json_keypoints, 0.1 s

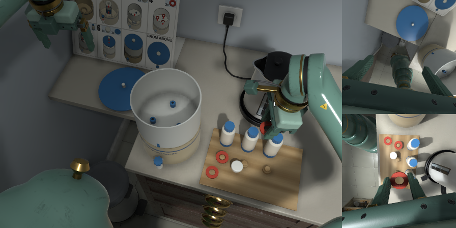R 432 -332 248, -1 14 -99, 99 11 0, 38. L 560 189 353, 0 0 -100, 0 -100 0, 110. Camera 60 -184 919, 49 12 -86, 14 -99 -6
{"right": {"points": [434.0, -348.6, 366.8, 403.3, -335.2, 247.9, 461.2, -328.9, 247.9]}, "left": {"points": [560.1, 189.2, 472.6, 560.1, 124.3, 352.5, 560.0, 254.3, 352.6]}}

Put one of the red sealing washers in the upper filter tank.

{"right": {"points": [438.9, -307.8, 396.3, 410.1, -295.1, 277.4, 462.9, -287.5, 277.4]}, "left": {"points": [560.3, 189.5, 472.5, 560.3, 124.5, 352.5, 560.2, 254.5, 352.5]}}
